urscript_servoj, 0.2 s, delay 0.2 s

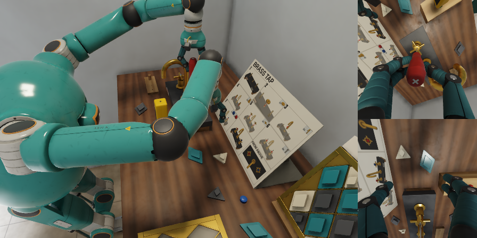R joints 110 44 -68 79 94 -97 -121, 557 -78 151, 0 0 -100, -100 -1 0, 104, tips 0 -61 146, 12 60 147, -12 60 147. L joints 125 47 -72 73 -75 105 -156, 550 90 277, 1 0 -100, -85 53 -1, 17, tips 0 17 145, 12 -18 146, -12 -15 145. Torso joints 424. Base. Camera 342 -656 692, 15 74 -65, 98 -21 -2
servoj([1.9131, 0.7707, -1.1881, 1.3869, 1.6401, -1.6998, -2.1085]) # right
rq_move(45) # right
set_thumb([0.000, -0.061, 0.146]) # right
set_index([0.012, 0.060, 0.147]) # right
set_middle([-0.012, 0.060, 0.147]) # right
servoj([2.1778, 0.8211, -1.2497, 1.2687, -1.3059, 1.8242, -2.7268]) # left
rq_move(221) # left
set_thumb([0.000, 0.017, 0.145]) # left
set_index([0.012, -0.018, 0.146]) # left
set_middle([-0.012, -0.015, 0.145]) # left
set_torso([0.424])
set_base([0.000, 0.000, 0.0000])

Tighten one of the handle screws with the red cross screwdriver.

servoj([1.9136, 0.7711, -1.1878, 1.3880, 1.6403, -1.7001, -2.1076]) # right
set_index([0.012, 0.060, 0.146]) # right
set_middle([-0.012, 0.060, 0.146]) # right
servoj([2.1828, 0.8189, -1.2500, 1.2569, -1.3040, 1.8364, -2.7350]) # left
rq_move(250) # left
set_thumb([0.000, -0.008, 0.133]) # left
set_index([0.012, 0.006, 0.135]) # left
set_middle([-0.012, 0.001, 0.139]) # left
set_base([0.000, 0.000, 0.0006])
